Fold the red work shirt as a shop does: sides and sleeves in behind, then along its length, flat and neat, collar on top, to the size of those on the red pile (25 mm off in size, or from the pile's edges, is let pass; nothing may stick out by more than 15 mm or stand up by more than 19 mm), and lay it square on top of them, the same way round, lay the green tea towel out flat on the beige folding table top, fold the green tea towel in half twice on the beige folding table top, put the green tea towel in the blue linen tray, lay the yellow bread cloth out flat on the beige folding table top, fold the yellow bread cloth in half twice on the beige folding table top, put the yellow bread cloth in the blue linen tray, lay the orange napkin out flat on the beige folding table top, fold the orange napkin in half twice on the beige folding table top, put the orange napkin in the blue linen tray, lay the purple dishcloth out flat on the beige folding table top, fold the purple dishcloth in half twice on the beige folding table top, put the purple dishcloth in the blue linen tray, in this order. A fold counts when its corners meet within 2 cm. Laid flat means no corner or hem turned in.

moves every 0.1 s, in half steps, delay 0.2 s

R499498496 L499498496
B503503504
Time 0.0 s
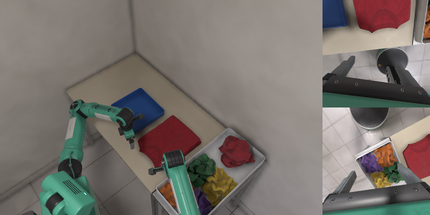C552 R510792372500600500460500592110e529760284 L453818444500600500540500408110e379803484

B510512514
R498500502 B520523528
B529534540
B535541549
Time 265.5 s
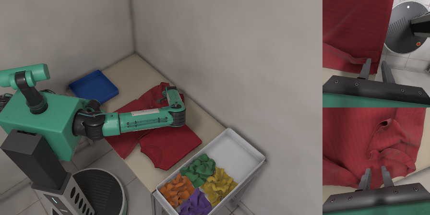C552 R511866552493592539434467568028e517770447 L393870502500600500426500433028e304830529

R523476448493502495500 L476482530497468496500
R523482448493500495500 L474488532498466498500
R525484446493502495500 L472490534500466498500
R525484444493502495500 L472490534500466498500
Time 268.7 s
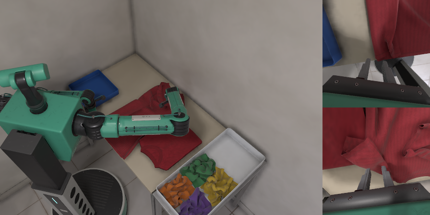C552 R520860528512598514436498576029e518766434 L386866515502600501537500407031e294829530

R459532558 L531526457498488500500
R461530556 L527526460500490500500
R466528547502500500497 L524524466500492500500
R471524538 L518520471500492500500
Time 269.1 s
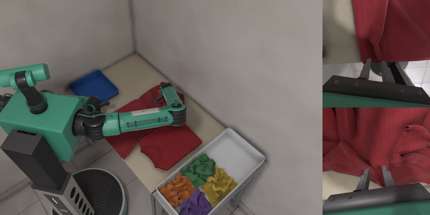C552 R512867541513599511435500576033e516769451 L393872506500600500545500411027e303832528

R479518525 L511514480
R484510516 L506506487500498500500
R493502507 L501502494500498498500
hold
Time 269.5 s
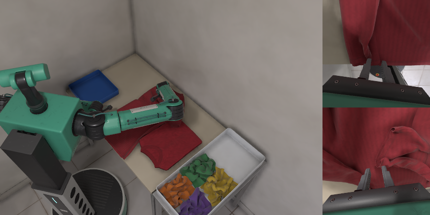C552 R507872548513599511436500576030e513772462 L397876501499600500549500413027e308835523

hold
hold
R498498498500504500500
R498498498500508500500
R496498499500516502500
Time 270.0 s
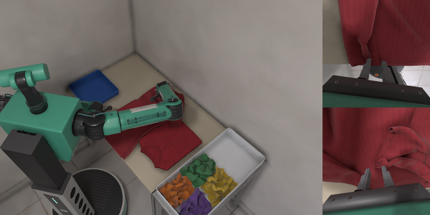C552 R507872549513598512435499576030e513772462 L397876501500600500550500413027e308836523

R494496499500522502500
R494496499500528502500
R494498501501532504500e494498517
R494498501501534504500 L498500498e503494506
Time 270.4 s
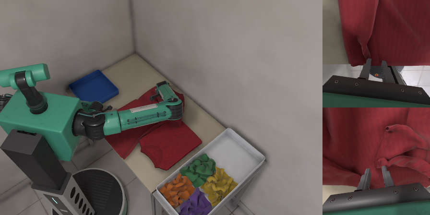C552 R506872549513599510444499583030e512773463 L397876501500600500550500413027e308835523

R494496501501534504500
R492496499501534504500
R492498499501534504500
R492498501501534504500 L498500498
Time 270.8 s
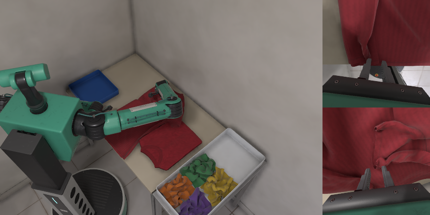C552 R505872549512599507465497594030e512772465 L397876501500600500550500413027e308835524

R494498501501534504500
R494496501501534504500 L498500498
R494496499501534504500
R492498499501534504500
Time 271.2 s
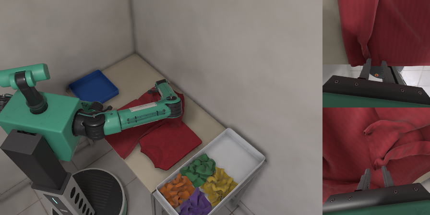C552 R504873550511599505490496599030e511773466 L397876501500600500550500413027e308835524

R492498499501534504500 L498500498
R492498499501534504500
R494496501501532504500
R494496501501534504500
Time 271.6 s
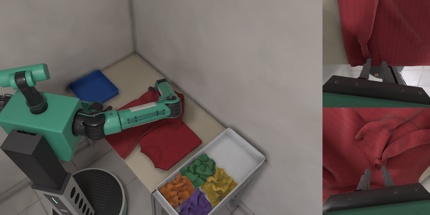C552 R503873550509600503515496599030e511774467 L397876501500600500550500413027e308835524

R494496501501534504503 L498500498
R492498499501534504500
R492498499501534504495 L498500498
R492498501501534504500
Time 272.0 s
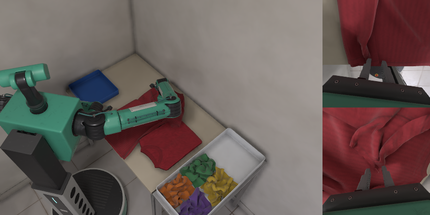C552 R502873550506600501539497592033e510774467 L397877501500600500550500413027e308835524

R494498501501534504500
R494498501501534504500e497498506 L498500498
R494498499501532504500
R494504501501526504500 L498504498
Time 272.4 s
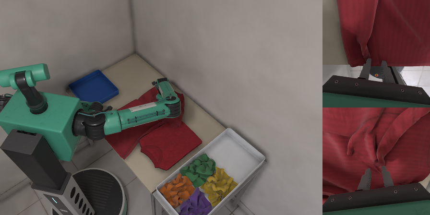C552 R501873551502600500563499577028e510775468 L397877500500600500550500413027e308835523

R496514499500522502500 L500506498
R496522499 L500510498
R496526499500504500500 L498512498
R498522498 L498510498
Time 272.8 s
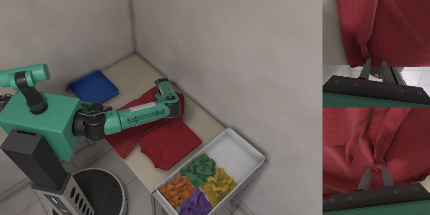C552 R500874551500600500575500566028e509776469 L397878500500600500550500413027e308836523

R498512498 L498506498
hold
hold
hold
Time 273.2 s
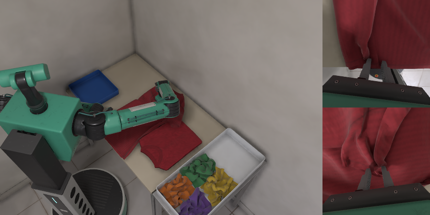C552 R500879551500600500577500564028e509778470 L397880500500600500550500413027e307836523

L498500500
L498504500
L498510498
L498512498
L498512498
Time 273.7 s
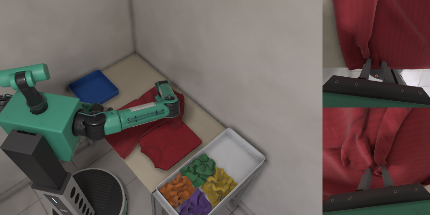C552 R500879551500600500577500564028e509778470 L397881500500600500550500413027e307836522

L498498498
hold
hold
hold
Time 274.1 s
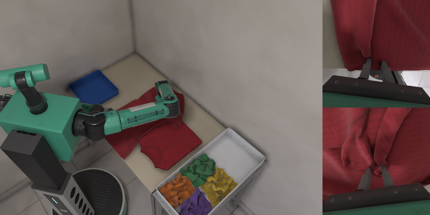C552 R500879551500600500577500564028e509778470 L397882500500600500550500413027e307836522

hold
hold
R495498497500500500494 L500500498500500500494
R494498497500500500489 L499500496500500500490
R493498495 L501500494
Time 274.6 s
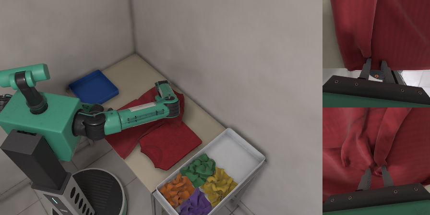C552 R500879551500600500577500564028e509778470 L397882500500600500550500413025e307837522

R493496495500500500494 L501500492500500500494
R493496495 L501500492
R493498495500500500497 L501500492500500500497
R493498495 L501500494
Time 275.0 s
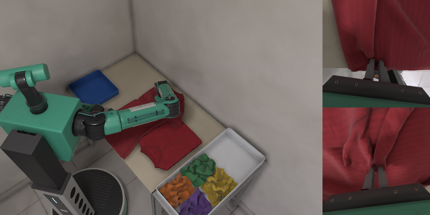C552 R499879550500600500577500564011e509778470 L398882499500600500550500413011e308837522

R493498495500500500495 L501500494500500500495
R493496495 L503500492
R495496493
hold
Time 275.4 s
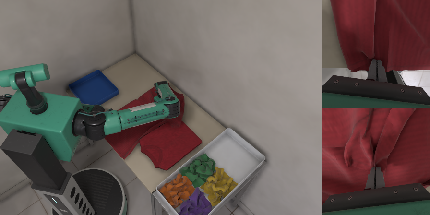C552 R498879550500600500577500564001e509778469 L398882498499600500550501413002e309837521

R497498496
hold
hold
R496492503 L498494498
R497482505 L494488501
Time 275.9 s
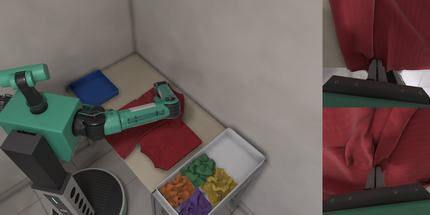C552 R498879549500600500577500564001e509778469 L399882498499600500550501413002e309837521

R493468511 L489480506
R492458515 L485472510
R485452524 L484466512
R482450531 L480466515
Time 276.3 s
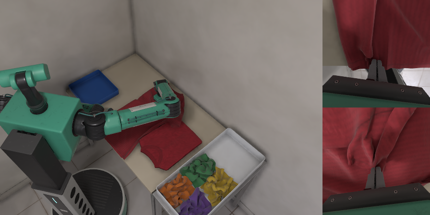C552 R497875551500600500577500564001e509777469 L397879499500600500550500413002e309837522

R477456537506496499500 L478472517
R474460544510490499500 L478476519498500500500
R470470548512486498500 L480482519
R469476553514486498500 L479486521
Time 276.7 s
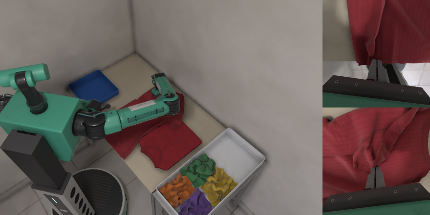C552 R494866558500600502575499566001e508774472 L394873502500600500550500413002e306834525

R465480555516486498500 L479490521
R465480555516486498500 L478492519
R465482555514486498500 L478492517
R465482555514486498500e479498535 L478490519
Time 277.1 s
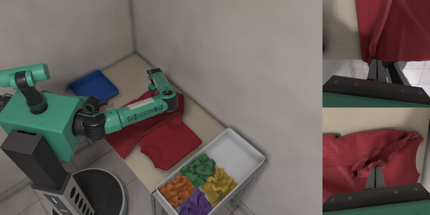C552 R487862569500599512568491573001e506773477 L390870507500600499550500413002e301833527

R463482555516486498500 L479490521
R463482557516484498500 L478492519
R463486554514486498500 L478492517
R463486554514486498500 L478492519
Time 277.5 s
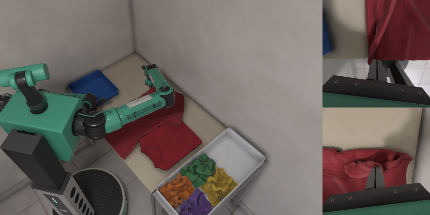C552 R480858581500598522560483578001e502773483 L386869511500600499550500413002e297831529

R463490552513484494500 L480496519
R461492554513482492500 L480498517
R459496554513482490500 L482500515
R459496552513480488500 L482502515
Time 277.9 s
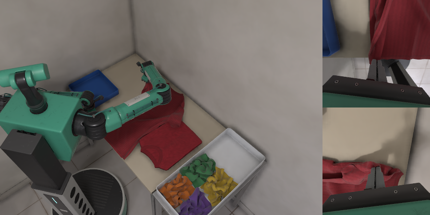C552 R473856593499595531550474582001e497774490 L382868516499600499550500413002e292830530

R457498552512480486500 L482506515
R457500552512480486500 L482506515
R455502553513480488500 L484506512
R457502552513480488500 L484506514
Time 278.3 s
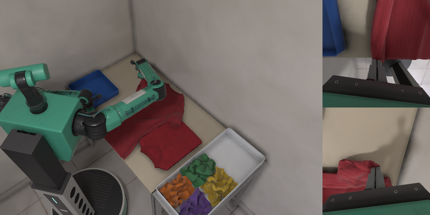C552 R465856605502592539536463586001e490775498 L378869519500600499550500413002e288829530

R459502552512480486500 L484506514
R460502550512480486500 L486504514
R464500545513484488500 L485504512
R469500539511486490500 L487502510
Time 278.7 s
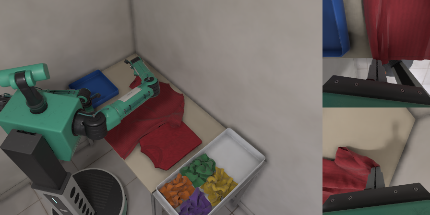C552 R456858616504588547519453586001e482778505 L375870522499600499550500413002e284828530

R477498525507490493500 L491502505
R486496514503494495500 L496500503
R493496505
R498498500502498500500
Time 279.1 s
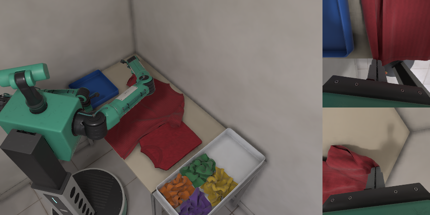C552 R451858624505585552508448585001e474780510 L373871524500600499550500413002e282827530

R500498498
hold
hold
hold
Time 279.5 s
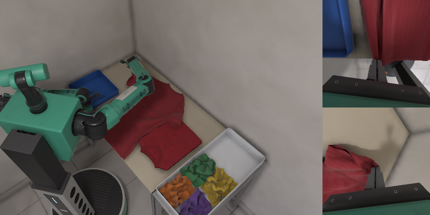C552 R450858625505585553507447584001e474780511 L373871525500600499550500413002e281827530

hold
R499496496
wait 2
R500498498
hold
R499498496
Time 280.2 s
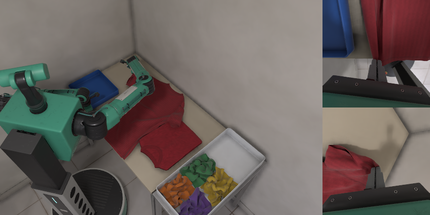C552 R450858624505585553507447584001e474780511 L373871525500600499550500413002e281827530

R503498490498502500500 L499498496
R512500482e506494497 L501498494
R519500475496502501500 L505500491
R526502466494504501500 L507500491
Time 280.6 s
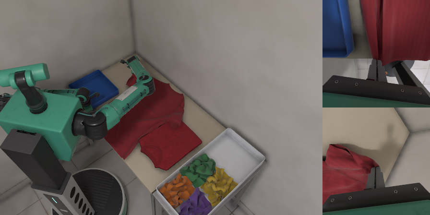C552 R451858623505585552508448585001e474780510 L373871524500600499550500413002e282827530

R533506457492506501500 L509500489
R536508455492506501500 L508498487
R536506455492506501500 L506498487
R536506453492504501500 L506500487
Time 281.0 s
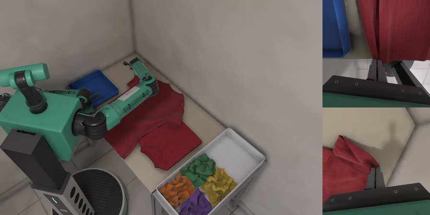C552 R458860615506588548512452587001e481778506 L375871522500600499550500413002e284828530

R536506453492504501500 L508500487
R536506455492506501500 L508500487e511500505
R536506455493506505500 L510500486
R536504455493504509500 L510498486
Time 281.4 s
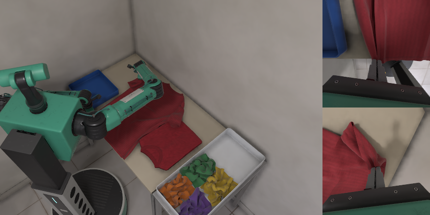C552 R465861607507590543515456589001e487777501 L377871520499600499550500413002e285829530

R538504454493502509500 L510498483
R536504455491502511500 L509500481
R534504455491504511500 L512500482
R534504455493504511500 L512500484
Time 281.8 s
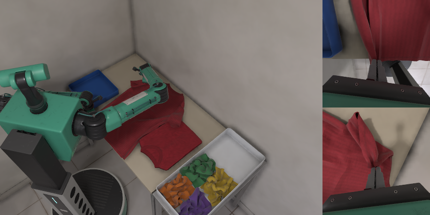C552 R473863598503592538520462590001e494777494 L379871517499600499550500413002e288829530

R534504455493504509500 L510500485
R536504453493504511500 L510500483
R534504453493504511500 L512500482
R536506453493504511500 L512502482
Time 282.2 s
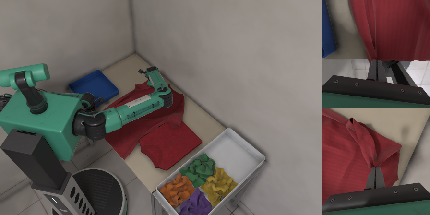C552 R481864589496594533525469591001e500777486 L382872514499600499550500413002e291831529

R536506457495504511500 L510504485
R536508457495504511500e516502470 L510506485
R536510455497504510500 L510506485
R536510455499504510500 L510508485
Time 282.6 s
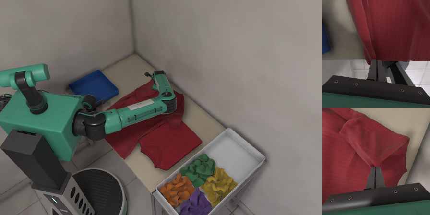C552 R489866580489595530530474592001e505778478 L385873511499600499550500413002e295832528

R534512453499506510500 L510508485
R532512453499506510500 L510508485
R532514453499506510500 L510508485
R533516457499504510500 L510510483
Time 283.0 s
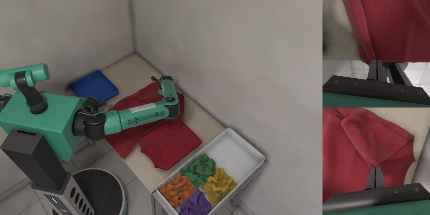C552 R498869569483594530536478591001e510779467 L388875507499600499550500413002e298834526

R533520459499502508500 L512512482
R529522464501502506500 L512514482
R524524468501502504500 L512512482
R517518474501500504500 L508510485
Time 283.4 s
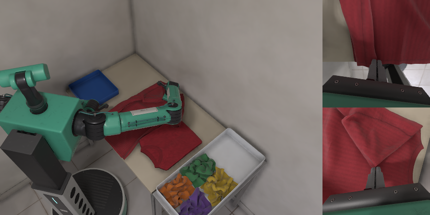C552 R504873562478593530539481590001e511781462 L390877505499600499550500413002e300835525

R510510483 L505506491
R503504492 L501504496
R499500496
hold
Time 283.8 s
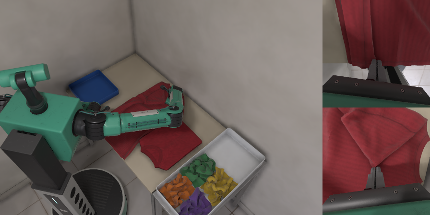C552 R508877557476592530540481590001e512783458 L392879502499600499550500413002e302836523

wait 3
L499498496
R498498498 L501498492
R498500498 L504500487
R498502498 L506500485
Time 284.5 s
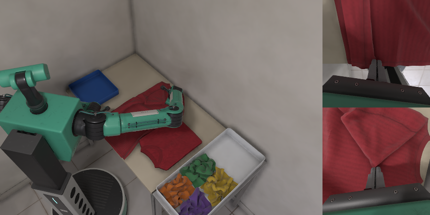C552 R508877557476592530540481590001e512783458 L392879502499600499550500413002e303836523

L506500483
R498500498 L504500483
R498500498 L504500487
L503500492
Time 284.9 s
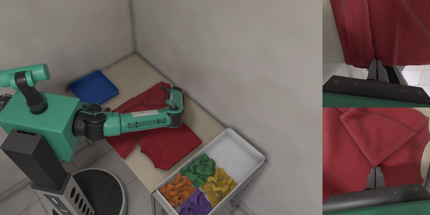C552 R508878557476592530540481590001e512783458 L394880499499600499550500413002e305837522

hold
hold
R498498498 L498498498
hold
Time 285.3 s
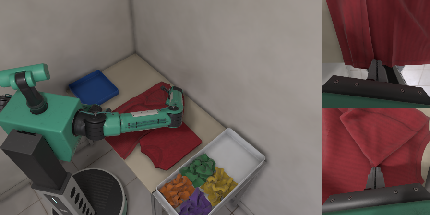C552 R508879557476592530540481590001e512784458 L395880498499600499550500413002e306838521

R498498498502500500514 L498498498500500500514
R498496498502500500511 L498498498500500500510
hold
hold
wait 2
